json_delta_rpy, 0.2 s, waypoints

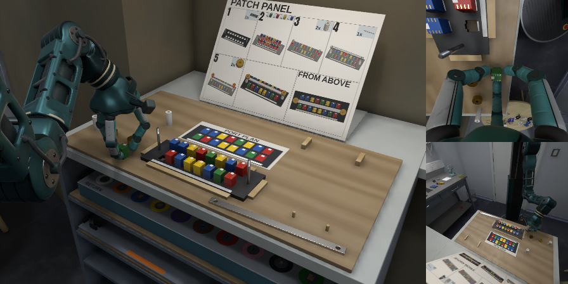R 504 -21 34, 0 0 -100, -53 85 0, 26, tips 0 -23 152, 20 12 152, -16 9 150. Base. Camera -178 -289 464, 86 9 -51, 10 -99 0

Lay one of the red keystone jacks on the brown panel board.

{"arm": {"position": {"x": 0.0, "y": 0.0, "z": 1.9}, "grip": 0.22, "thumb": {"thumb_x": 0.0, "thumb_y": -2.0, "thumb_z": 1.0}, "index": {"index_x": 2.0, "index_y": 1.0, "index_z": 1.0}, "middle": {"middle_x": -5.0, "middle_y": 3.0, "middle_z": 3.0}}}
